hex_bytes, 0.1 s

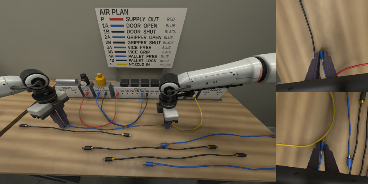R 149 440 249, 17 99 -1, -1 -1 -100, 14. L -383 437 252, -7 99 -10, 18 11 98, 14. Base. Head 0 41. Camera 455, 0 66 75, 100 0 0

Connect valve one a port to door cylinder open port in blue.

7DF8017E0800800800FFF8027FD7E7800800800FFF800800800800800
